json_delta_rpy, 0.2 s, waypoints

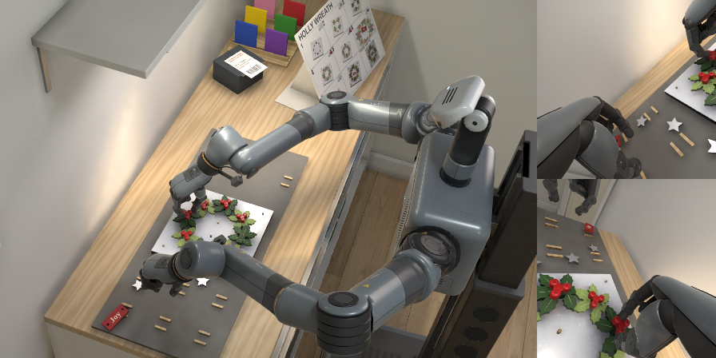R 649 30 65, 1 0 -100, 81 59 1, 7, tips 16 30 123, 25 61 125, 6 45 64, -14 42 57. L 614 287 101, 0 0 -100, -98 20 0, 17, tips 17 -23 123, 26 -69 125, 6 -44 74, -13 -40 67. Base. Camera 241 1154 1486, 12 -67 -73, -96 -26 7

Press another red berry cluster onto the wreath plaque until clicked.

{"right": {"position": {"x": 0.2, "y": 0.1, "z": -1.6}, "rotation": {"roll": 0.0, "pitch": 0.1, "yaw": 0.0}, "grip": 0.00, "thumb": {"thumb_x": 3.3, "thumb_y": 13.2, "thumb_z": -3.2}, "index": {"index_x": -0.9, "index_y": -12.7, "index_z": -3.9}, "middle": {"middle_x": 0.0, "middle_y": 0.1, "middle_z": 0.0}, "ring": {"ring_x": 0.2, "ring_y": -0.7, "ring_z": 0.7}}, "left": {"position": {"x": 0.4, "y": 0.1, "z": -0.3}, "thumb": {"thumb_x": 0.1, "thumb_y": -0.1, "thumb_z": 0.0}, "index": {"index_x": -0.5, "index_y": -0.1, "index_z": 0.0}, "middle": {"middle_x": 0.0, "middle_y": 0.0, "middle_z": 0.1}, "ring": {"ring_x": 0.0, "ring_y": 0.0, "ring_z": 0.1}}, "base": {"forward": 0.1, "left": 0.0, "turn_left": 0.0}}
